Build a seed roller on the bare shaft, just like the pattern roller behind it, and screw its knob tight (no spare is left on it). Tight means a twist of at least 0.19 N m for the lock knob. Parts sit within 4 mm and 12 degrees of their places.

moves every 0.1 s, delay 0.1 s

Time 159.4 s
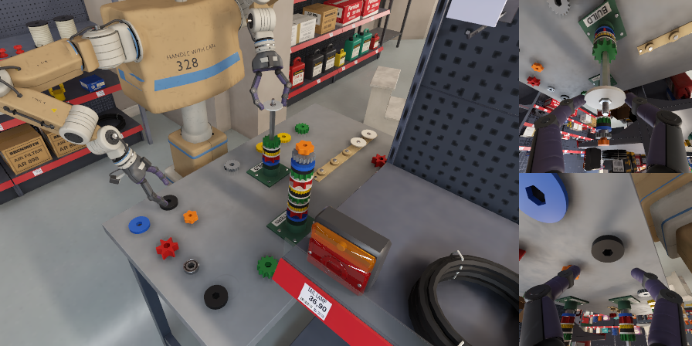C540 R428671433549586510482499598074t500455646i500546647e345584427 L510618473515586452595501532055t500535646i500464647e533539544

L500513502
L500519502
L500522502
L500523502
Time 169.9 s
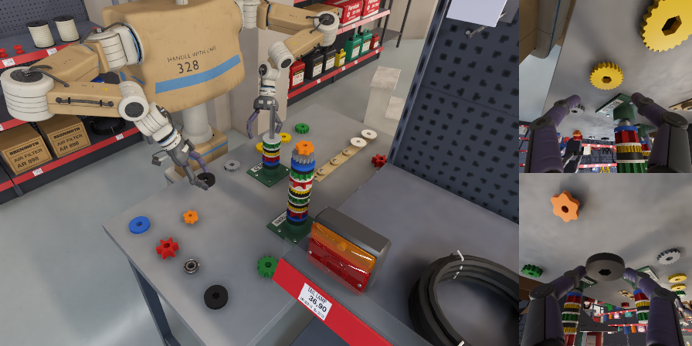C540 R463657435550587504493499600052t500465646i500534646e377579412 L503671510491586450599501485074t500546646i500455647e558590564

R535471510500507500500
R531466514500507500500
R525462519499507500500
R520460522499507500500
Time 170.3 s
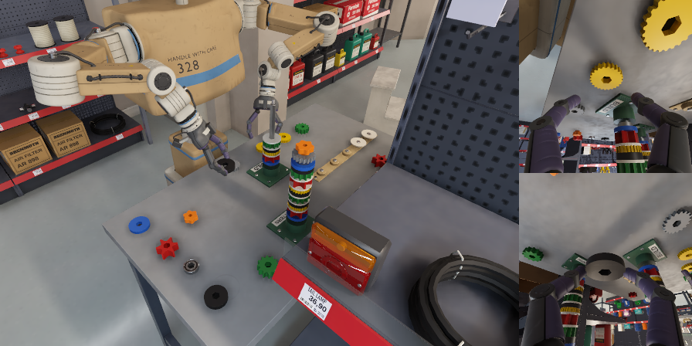C540 R477645439550586499503499600052t500465646i500534646e395571412 L503671510491586450599501485074t500546646i500455647e558590563

R515460525500507500500
R514459526500507500500
R512459526500506500500
R512459525500506500500
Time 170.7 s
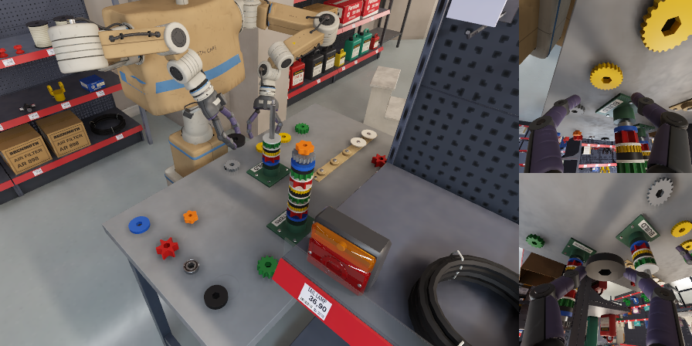C540 R484629448550586494513500599052t500465646i500534646e408557418 L503671510491586450599501485074t500546646i500455647e558590564

R512458526500506500500e519464525
R513459527500505500500
R516461527500505500500
R520467526500504500500e516470534
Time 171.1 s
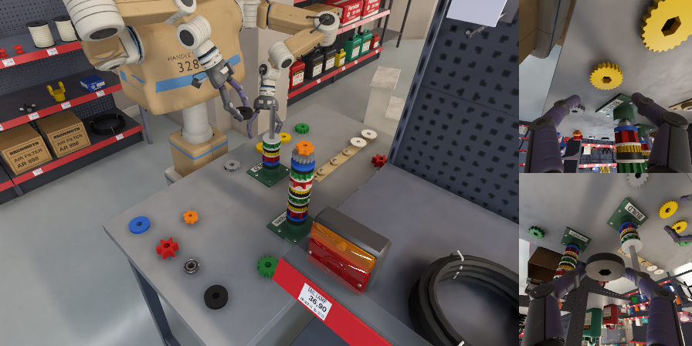C540 R488614457550586490520500598052t500465646i500534646e416542428 L503671510491586450599501484074t500546646i500455647e558590564

R526476524500503500500
R530485522
R529493519
R527497515 L499499500
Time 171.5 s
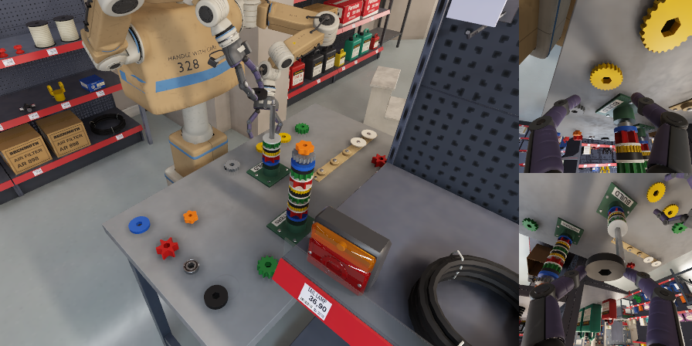C540 R500604468548587488524500597052t500465646i500534646e425533441 L504671510491586450599501485074t500546646i500455647e558590564

R523501511e518502516
R518503509
R511505506
R504507503
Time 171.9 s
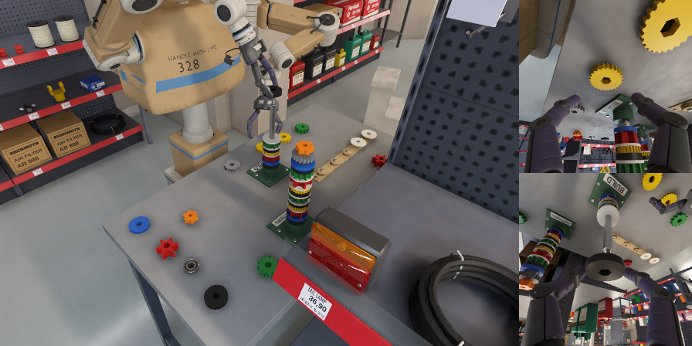C540 R509605472548587488524500597052t500465646i500534646e433534449 L504671510491586450599501485074t500546646i500455647e558590564

R500505500
R498501500
hold
hold
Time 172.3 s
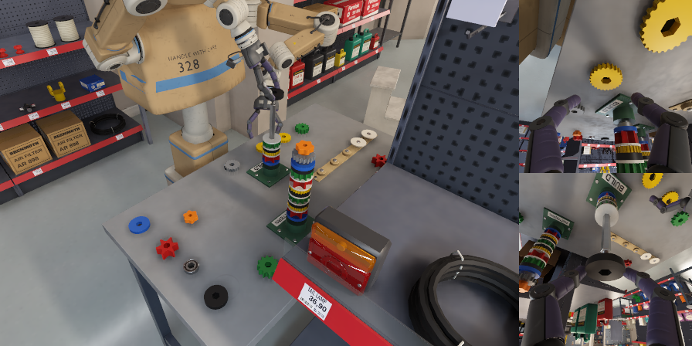C540 R511607473549586488524500597052t500465646i500534646e435535449 L504671510491586450599501484074t500546646i500455647e558590564

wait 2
R497499499
hold
R497499499
hold
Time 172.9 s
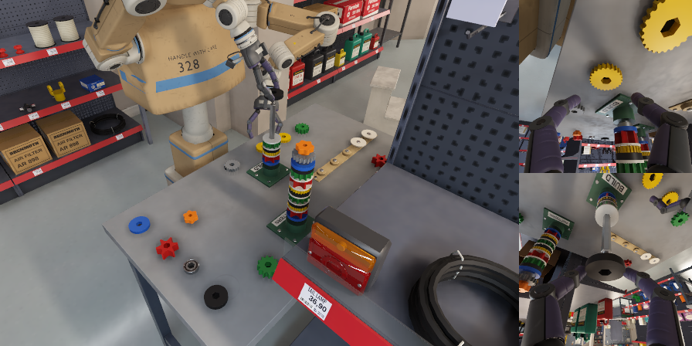C540 R510607472549586488524500597052t500465646i500534646e435535449 L504671510491586450599501485074t500546646i500455647e558590564

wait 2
R498499501
R498501502
R498503502
R499504501
